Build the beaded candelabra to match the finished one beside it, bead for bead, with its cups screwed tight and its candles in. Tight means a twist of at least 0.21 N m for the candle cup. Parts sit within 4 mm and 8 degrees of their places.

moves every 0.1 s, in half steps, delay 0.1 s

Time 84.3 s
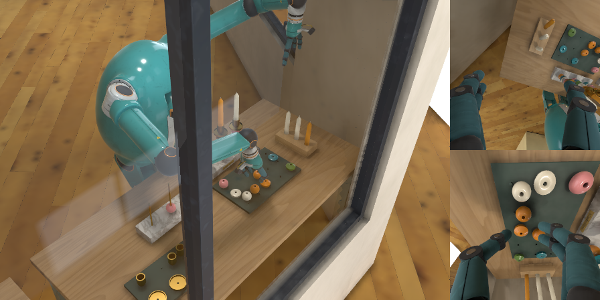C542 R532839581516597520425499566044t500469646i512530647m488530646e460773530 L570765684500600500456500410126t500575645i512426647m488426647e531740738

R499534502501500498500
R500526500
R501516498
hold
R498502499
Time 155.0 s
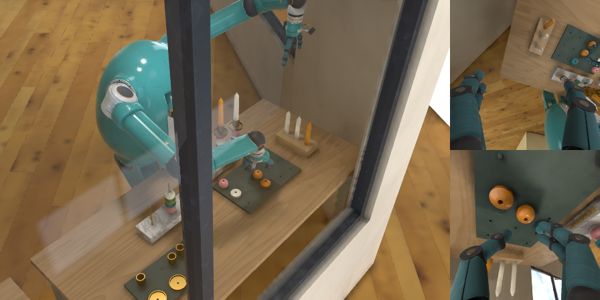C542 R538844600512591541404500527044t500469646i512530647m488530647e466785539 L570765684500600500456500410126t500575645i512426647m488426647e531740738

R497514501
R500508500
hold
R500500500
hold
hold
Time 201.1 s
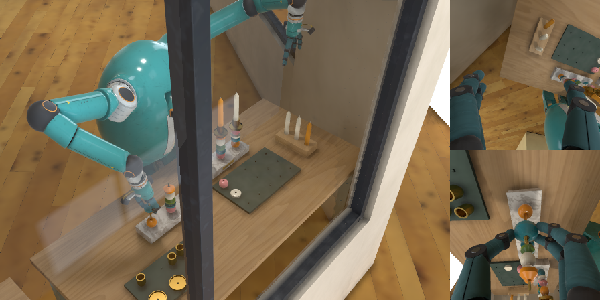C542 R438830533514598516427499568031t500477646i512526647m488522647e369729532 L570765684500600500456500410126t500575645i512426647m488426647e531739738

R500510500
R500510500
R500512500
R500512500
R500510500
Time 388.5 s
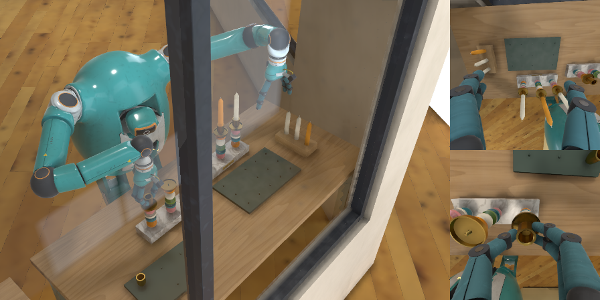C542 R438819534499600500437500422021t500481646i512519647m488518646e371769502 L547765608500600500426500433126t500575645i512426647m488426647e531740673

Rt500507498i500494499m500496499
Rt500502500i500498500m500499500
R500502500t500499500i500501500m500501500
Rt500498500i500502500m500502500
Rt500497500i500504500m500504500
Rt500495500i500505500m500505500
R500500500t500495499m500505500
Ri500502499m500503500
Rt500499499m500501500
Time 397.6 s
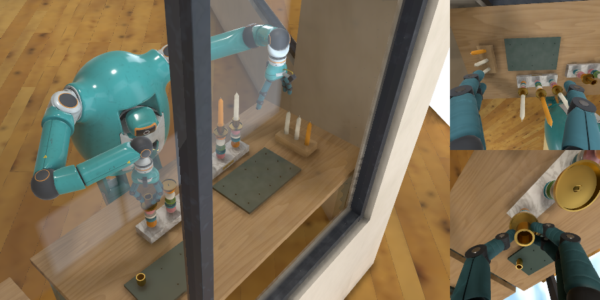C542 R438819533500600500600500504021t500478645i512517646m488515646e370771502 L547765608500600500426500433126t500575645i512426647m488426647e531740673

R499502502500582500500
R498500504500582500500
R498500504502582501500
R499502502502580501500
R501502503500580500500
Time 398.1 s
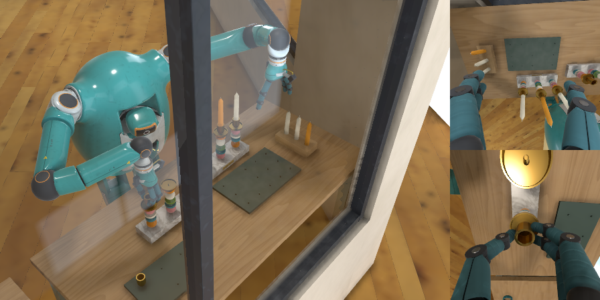C542 R437819533500600500573500432021t500478645i512517646m488515647e370772503 L547765608500600500426500433126t500575645i512426647m488426647e531740673

R501500503500582500500
R501500503500582500500
R501500503500582500500
R501500503500582500500
R501502503500582500500
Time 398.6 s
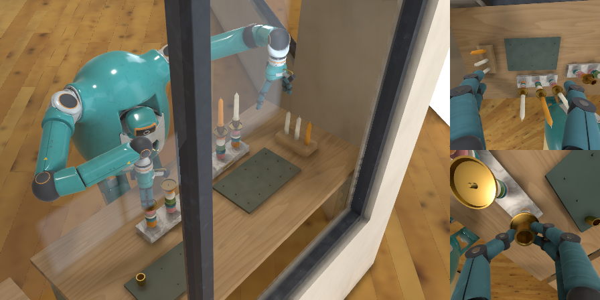C542 R437819533499600500505500400021t500478645i512517646m488515647e370773503 L547765608500600500426500433126t500575645i512426647m488426647e531740673

R501502503500582500500
R501500503500582500500
R501502503500576500500i500492497
R502502501500548500500
hold
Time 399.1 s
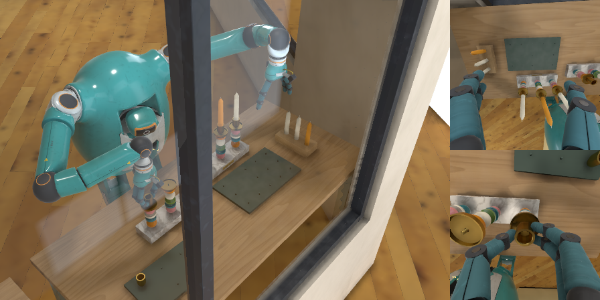C542 R437820534499600500437500422021t500478645i512517646m488515647e371775503 L547765608500600500426500433126t500575645i512426647m488426647e531740673

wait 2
Rt500504499i500496499m500496499
Rt500500501i500500501m500499500
Rt500498500i500501500m500502500
Rt500497500i500503500m500503500
Rt500496499i500504499m500504499
Rm500503500
Rt500500499m500503500
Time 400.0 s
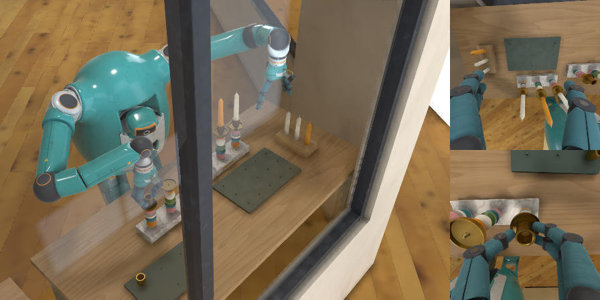C542 R437820534499600500435500424029t500474645i512521646m488519646e371775503 L547765608500600500426500433126t500575645i512426647m488426647e531740673

Rt500501500i500503500m500506500
Rt500501501m500505500
Rt500500501i500502501
R501500498500476500500
R501500498500434500500
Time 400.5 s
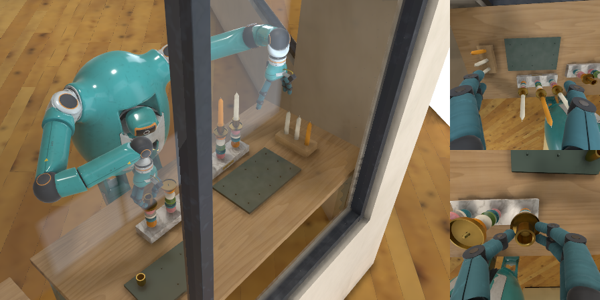C542 R437820534499600500437500422033t500474645i512524646m488524646e371775503 L547765608500600500426500433126t500575645i512426647m488426647e531740673

R500500500500406500500
R500500500500396500500
R500500500500394500500
R500500500500394500500
R500500500500394500500
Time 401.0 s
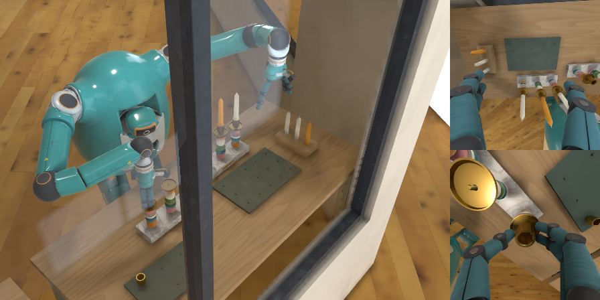C542 R438820534500600500522500402034t500474645i512525647m488525647e371774503 L547765608500600500426500433126t500575645i512426647m488426647e531740673

R500500500502396501500
R500500500502396501500
R500500500500394500500
R498500499500394500500
R500500500500394500500
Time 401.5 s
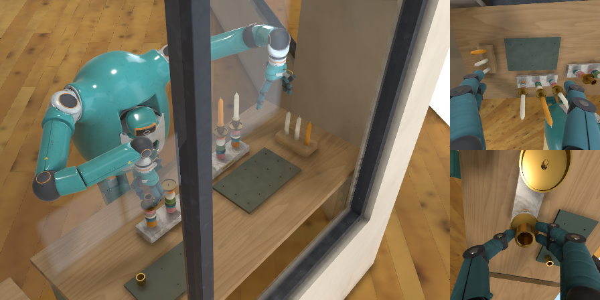C542 R438820534500600500594500466034t500474645i512525647m488525647e371773503 L547765608500600500426500433126t500575645i512426647m488426647e531740673

R500500500500394500500
R500500500502394501500
R499500502502394501500
R501500503500396500500
R500500500500396500500
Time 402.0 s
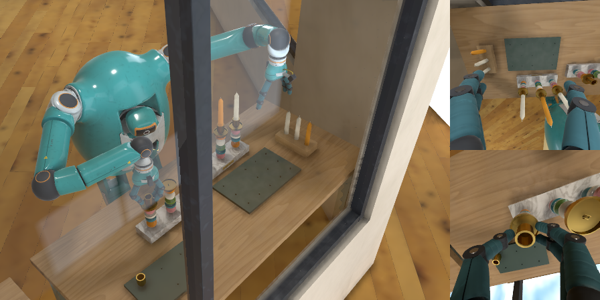C542 R437820534499600500579500561034t500474645i512525647m488525647e371772503 L547765608500600500426500433126t500575645i512426647m488426647e531740673

R500500500500396500500e496490498
R500500500500396500500
R500500500500394500500
R500502500502394501500
R500500500502394501500
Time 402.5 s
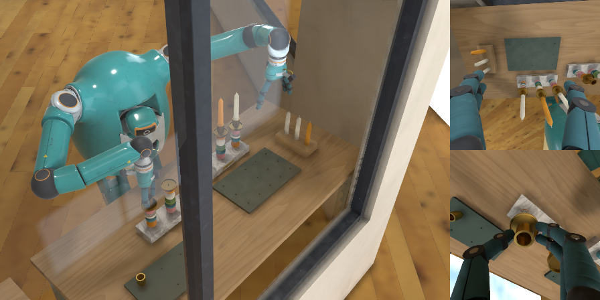C542 R437820534500600500492500600034t500474645i512525647m488525647e370770502 L547765608500600500426500433126t500575645i512426647m488426647e531740673

R500500500500394500500
R501500498500396500500
R501500498500394500500
R500500500501396498500
R500500500501394498500
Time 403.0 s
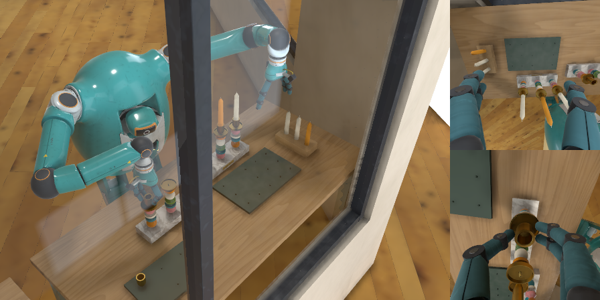C542 R438820533499600500412499547034t500474645i512525647m488525647e371770502 L547765608500600500426500433126t500575645i512426647m488426647e531740673

R500500500500394500500
R500498500500418500500
R502498501500462500500
R500500500
hold
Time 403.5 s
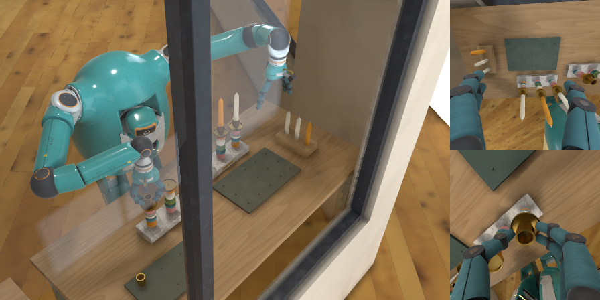C542 R438819534500600500402500481034t500474645i512525647m488525647e370769502 L547765608500600500426500433126t500575645i512426647m488426647e531740673

hold
Rt500505500i500494500m500495500
hold
hold
Ri500494500m500495500
R500500500t500499500i500494500m500495500
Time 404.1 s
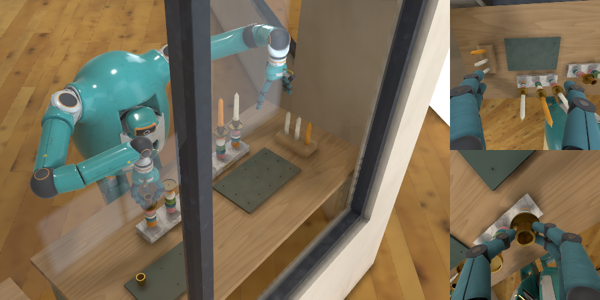C542 R438820534500600500402500482025t500478646i512519647m488520647e370769502 L547765608500600500426500433126t500575645i512426647m488426647e531740673

Ri500499500m500495500
Rm500495500
Rt500505498i500496498m500498499
Rt500509498i500492498m500495498
Rt500509498i500492498
Rm500494498
R500500500500518500500
R500500500500552500500
R502502501500574500500
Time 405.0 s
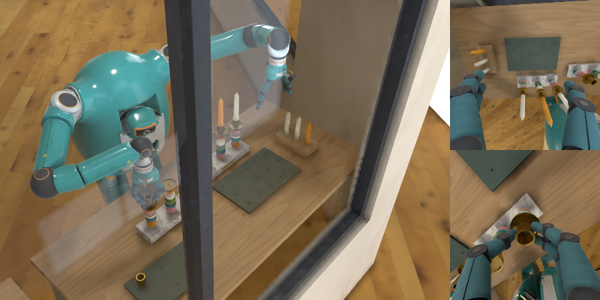C542 R438820534500600500401500487021t500479645i512517647m488517647e370769502 L547765608500600500426500433126t500575645i512426647m488426647e531740673

R502502501500580500500
R500502500500582500500
R500502500500582500500t500509497i500491497m500493497
R500502500500582500500t500507498i500493498m500494498
R500502500500582500500m500495498
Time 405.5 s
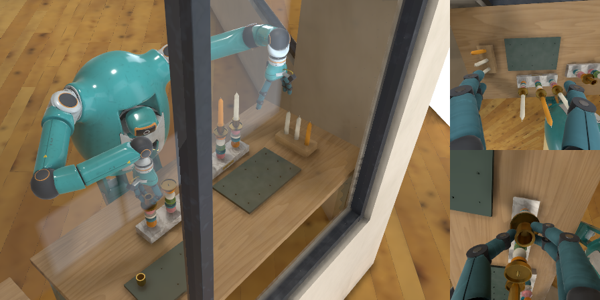C542 R438820534500600500418500558021t500479645i512517647m488517646e370771502 L547765608500600500426500433126t500575645i512426647m488426647e531740673

R500500500500582500500t500508497i500492497
R500500500500584500500t500509497m500494498
R500502500500582500500t500508497
R500502500500582500500t500507498i500493498m500495499
R500500500500580500500
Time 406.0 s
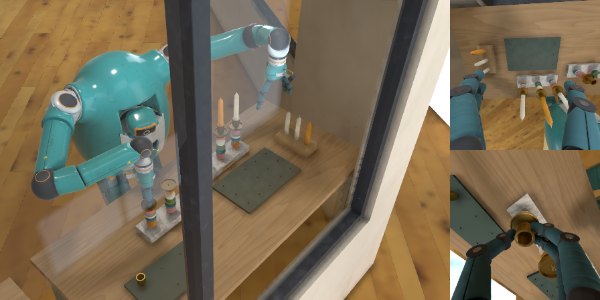C542 R438820533500600500483500599021t500479645i512517647m488517646e370772503 L547765608500600500426500433126t500575645i512426647m488426647e531740673

R500500500500580500500
R500502500500582500500
R500502500500584500500
R500500500502582501500
R500500500502582501500t500509497i500492498m500494498
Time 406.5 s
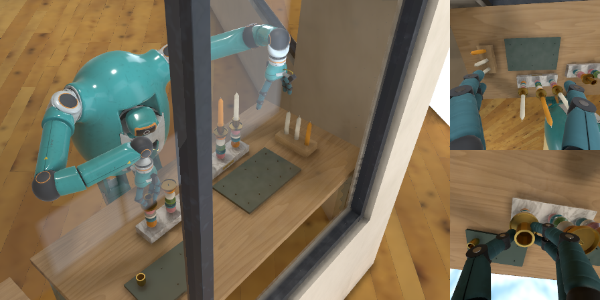C542 R438820533500600500557500582021t500478645i512517647m488517647e371773503 L547765608500600500426500433126t500575645i512426647m488426647e531740673

R500502500500582500500t500508497i500493498m500495498
R499502502500582500500
R499500502500582500500
R500500500500582500500t500509497i500492497m500494498
R499500502500582500500t500510497m500493498
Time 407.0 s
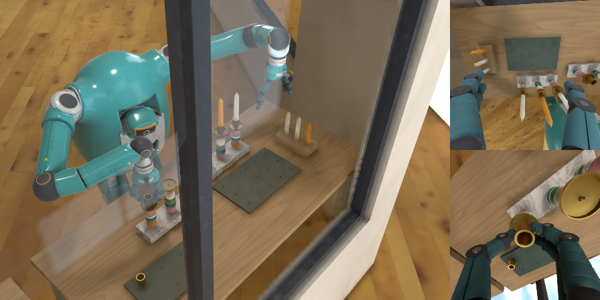C542 R438820533500600500598500518021t500478645i512517647m488517646e371774503 L547765608500600500426500433126t500575645i512426647m488426647e531740673

R499502502500582500500t500511497i500491497
R501502503500582500500t500510497i500492497m500494498
R501500503500582500500t500511497i500491497m500493498
R502502501500582500500
R501502503500582500500
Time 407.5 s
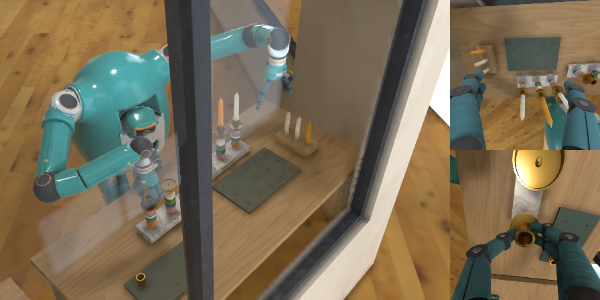C542 R438820533500600500583500444021t500479645i512517647m488517646e371776503 L547765608500600500426500433126t500575645i512426647m488426647e531740673

R501500503500582500500
R502500501500582500500
R502502501500582500500
R502502501500582500500
R502500501500582500500
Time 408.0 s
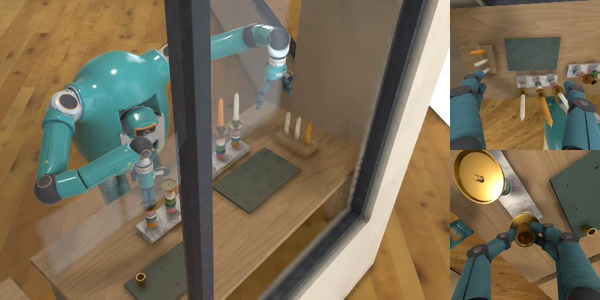C542 R438820534500600500519500402021t500479645i512517647m488517647e371777503 L547765608500600500426500433126t500575645i512426647m488426647e531740673

R502500501500582500500
R502500501500582500500
R502500501500580500500
R502502501500562500500
R500502500500532500500
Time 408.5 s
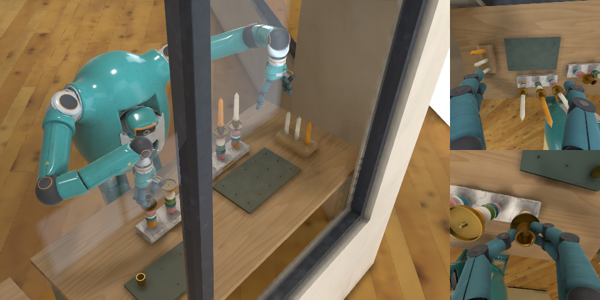C542 R438820534500600500445500417021t500479645i512517647m488517647e371779504 L547765608500600500426500433126t500575645i512426647m488426647e531740673

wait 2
Rt500508497i500492497m500494498
Rt500503499i500497499m500498499
Rt500499500i500501500m500501500
Rt500498500i500502500m500502500
Rt500497500i500503500m500503500
Rt500496500i500504500m500504500
Rt500495500i500507500m500506500
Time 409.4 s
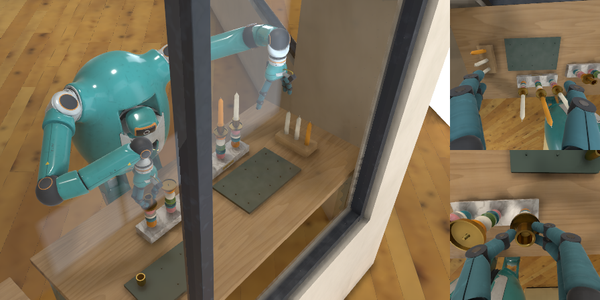C542 R438820534500600500434500425025t500477646i512519647m488519647e371779504 L547765608500600500426500433126t500575645i512426647m488426647e531740673

Rt500498500i500505500
hold
hold
hold
R502500501
R502500501500492500500e500480496
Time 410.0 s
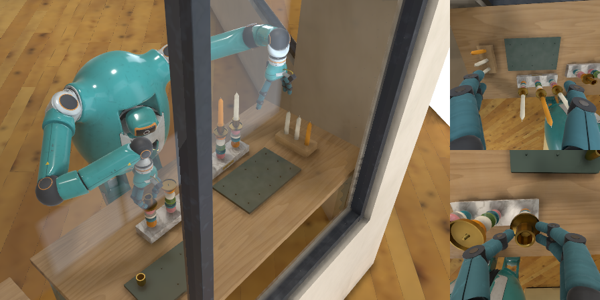C542 R438820534500600500434500425035t500474646i512525647m488525647e371779504 L547765608500600500426500433126t500575645i512426647m488426647e531740673

R500500500500456500500e496470494
R498500499500416500500
R498500499500398500500
R500500500500396500500
R502500501500394500500
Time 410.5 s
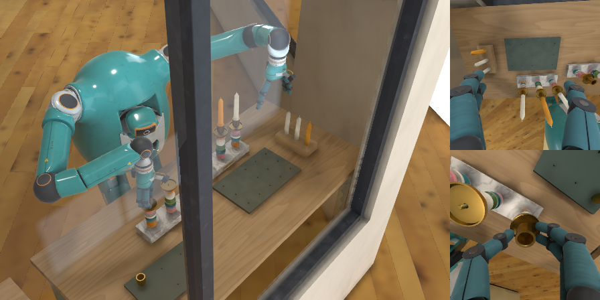C542 R438820534500600500491500400035t500474646i512525647m488525647e371775503 L547765608500600500426500433126t500575645i512426647m488426647e531740673

R502500501500394500500
R500500500500396500500
R500500500500394500500
R500500500502394501500
R498500499502394501500
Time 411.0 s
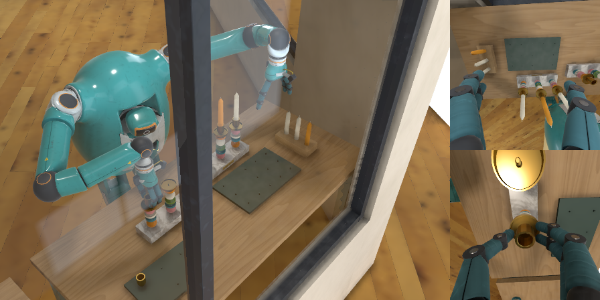C542 R438820534500600500579500439035t500474646i512525647m488525647e371774503 L547765608500600500426500433126t500575645i512426647m488426647e531740673

R499500497500396500500
R500500500500394500500
R502500501500394500500
R500500500500394500500
R500500500500396500500
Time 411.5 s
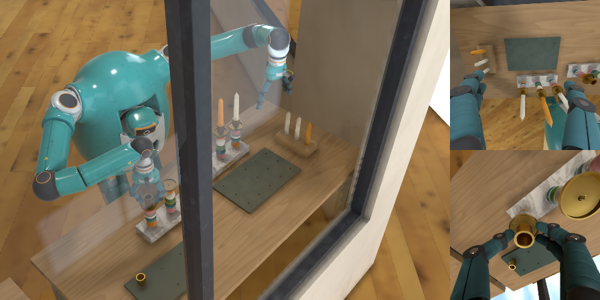C542 R438820534500600500594500534035t500474646i512525647m488525647e371773503 L547765608500600500426500433126t500575645i512426647m488426647e531740673

R500500500502396501500
R500500500502394501500e499490497
R500500500500394500500
R500500500500394500500
R500500500500394500500
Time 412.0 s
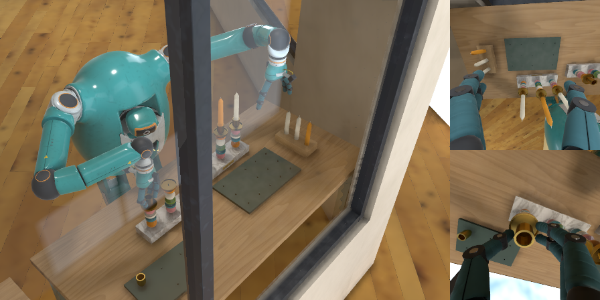C542 R438820534500600500523500597035t500474646i512525647m488525647e371771502 L547765608500600500426500433126t500575645i512426647m488426647e531740673

R500500500500396500500
R500500500500396500500
R500500500500394500500
R499500502500394500500
R500500500500394500500
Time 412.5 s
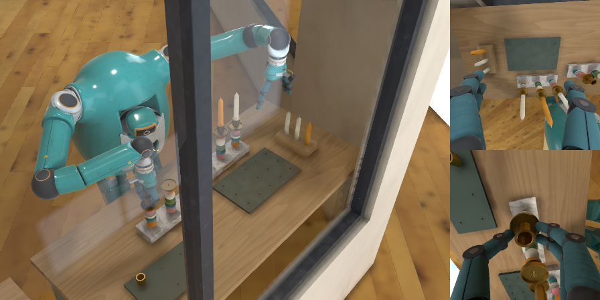C542 R438820534499600500430500572035t500474646i512525647m488525647e371770502 L547765608500600500426500433126t500575645i512426647m488426647e531740673

R500500500502394501500
R500500500502394501500
R499500497501402498500
R499500497501440498500
R500500500500478500500
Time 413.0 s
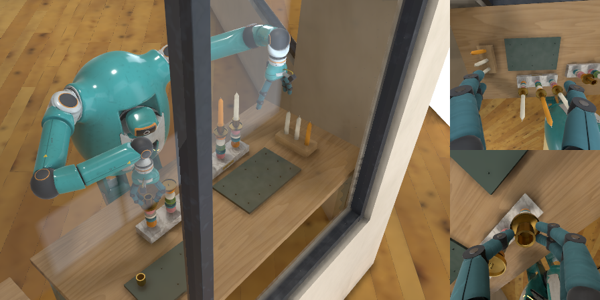C542 R438820533500600500401500486035t500474646i512525647m488525647e370770502 L547765608500600500426500433126t500575645i512426647m488426647e531740673

hold
hold
R499500502
R498500504
hold
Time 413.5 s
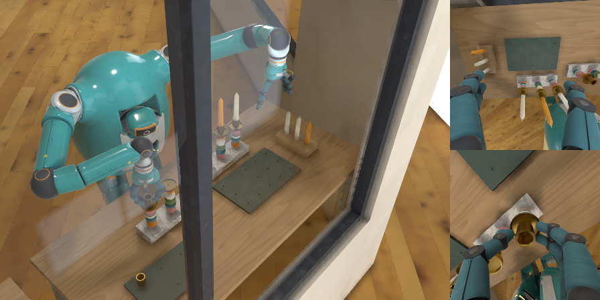C542 R438820534500600500402500482035t500474646i512525647m488525647e370770502 L547765608500600500426500433126t500575645i512426647m488426647e531740673

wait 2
Rt500505500i500494500m500495500
hold
Rt500505500i500494500m500495500
Rt500505500i500494500m500494500
Rt500500499i500497500m500495500
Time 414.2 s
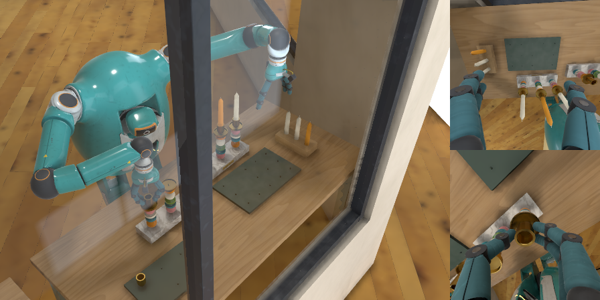C542 R438820534500600500402500482026t500477646i512520647m488521647e370770502 L547765608500600500426500433126t500575645i512426647m488426647e531740673

Ri500499499m500495500
R500500500t500499500m500494500
Rt500504499i500496498m500498499
Rt500508498i500493498m500497498
Rt500510497i500491498m500496497
Ri500492498m500495498
R500500500500518500500t500508498
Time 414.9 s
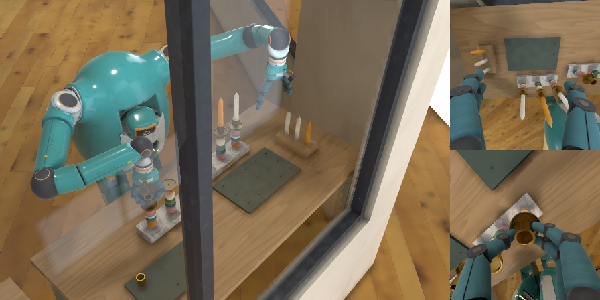C542 R438820534500600500402500482022t500479645i512519647m488516646e370770502 L547765608500600500426500433126t500575645i512426647m488426647e531740673

R500500500500552500500
R501500498500574500500
R501502498500582500500
R501502498500582500500
R500502500500582500500
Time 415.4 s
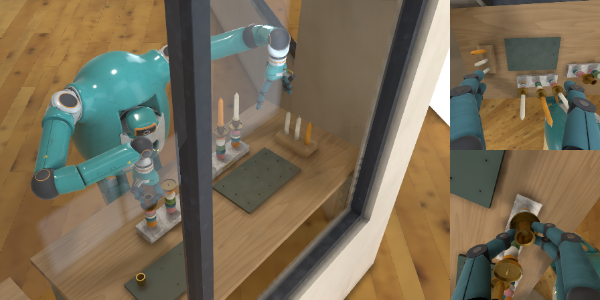C542 R438820534500600500408500538021t500479645i512519647m488515646e371771502 L547765608500600500426500433126t500575645i512426647m488426647e531740673

R500502500499582502500t500509497i500491497m500494498
R500502500499582502500t500511496i500490497
R498502499500582500500m500494498
R498502499500582500500
R498500499500582500500
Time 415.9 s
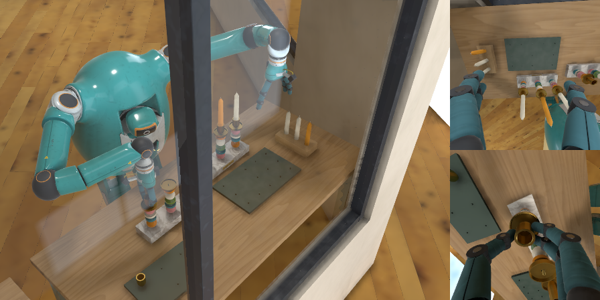C542 R438820534500600500461500592021t500479645i512518647m488515646e371772502 L547765608500600500426500433126t500575645i512426647m488426647e531740673

R498500499500582500500
R498502499500582500500
R497502501500582500500
R497502501500580500500
R497502501500582500500
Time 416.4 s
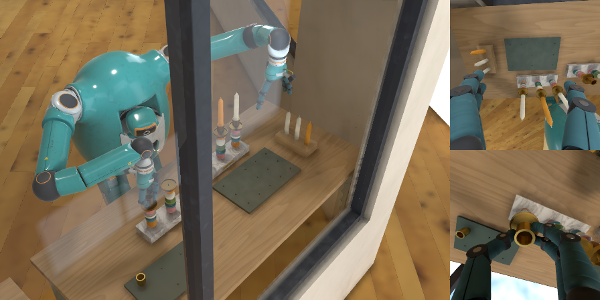C542 R438820533500600500537500593021t500479645i512518647m488515646e371773503 L547765608500600500426500433126t500575645i512426647m488426647e531740673

R497500501500582500500
R496500503500580500500
R496502503502582501500
R496502503502582501500
R498502504500582500500
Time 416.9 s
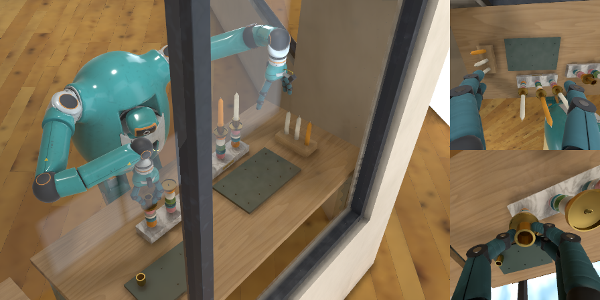C542 R438820533500600500592500540021t500479645i512518647m488515646e371774503 L547765608500600500426500433126t500575645i512426647m488426647e531740673

R498502504500582500500
R498500504500582500500
R498500504500582500500
R500502504500582500500
R500500504500580500500
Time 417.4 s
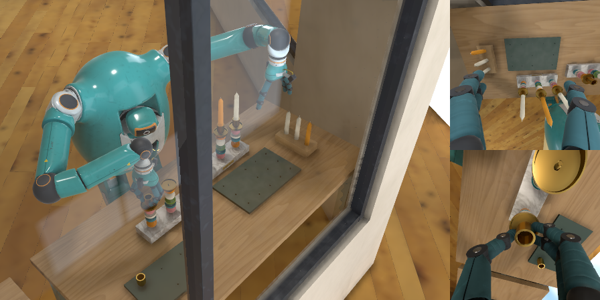C542 R437821533500600500593500464021t500479645i512519647m488515646e370776503 L547765608500600500426500433126t500575645i512426647m488426647e531740673

R500500504500580500500
R500502504500582500500
R500502504500582500500
R500500504500582500500
R503500504501582498500
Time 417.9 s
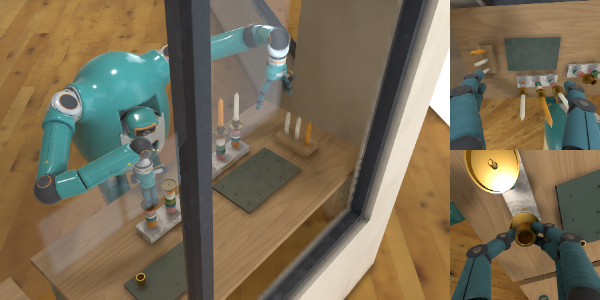C542 R437821533499600499541500409021t500479645i512519647m488515646e371777503 L547765608500600500426500433126t500575645i512426647m488426647e531740673

R503502504501582498500
R503500504500582500500
R503500504500582500500
R504500502500580500500
R502500501500580500500
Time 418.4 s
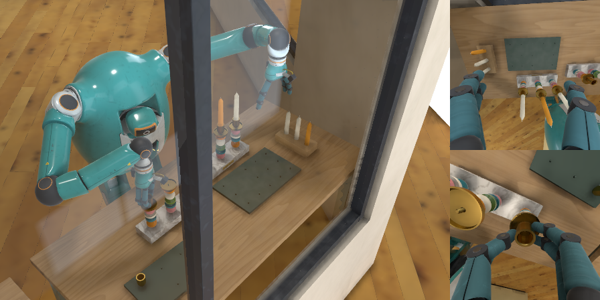C542 R437821534499600500466499406021t500479645i512519647m488515646e371779504 L547765608500600500426500433126t500575645i512426647m488426647e531740673

R502502501501564498500
R502502501501530498500t500509497i500491497m500495498
R502500501500508500500t500508498i500492498m500496499
Rt500509497i500491497m500495498
Rt500508498i500492498m500496499
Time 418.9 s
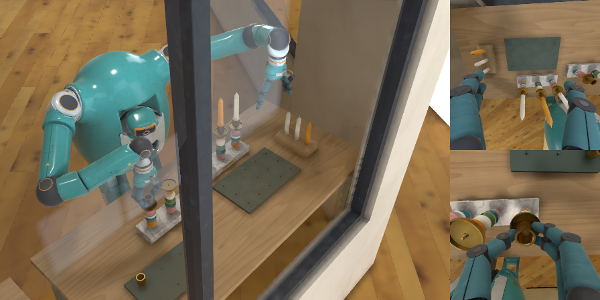C542 R437821534500600500434500425021t500479645i512519647m488515646e371780504 L547765608500600500426500433126t500575645i512426647m488426647e531740673

Rt500504499i500496499m500498499
Rt500499500i500499500m500499500
Rt500498500i500501500m500501500
Rt500497500i500502500m500503500
Rt500496500i500504500m500504500
Rt500496500i500505500m500508500
Rt500498500i500504499m500508500
Rm500505500
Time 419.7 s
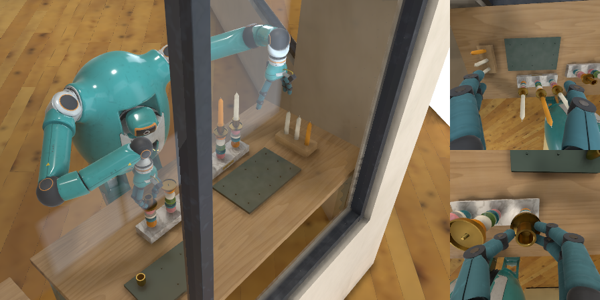C542 R437821534500600500434500425032t500474645i512524647m488522646e372780504 L547765608500600500426500433126t500575645i512426647m488426647e531740673

hold
hold
R501500498i500499500
R502500496e499488497
R504500497500476500500e496468494
R503500499500434500500e496450491
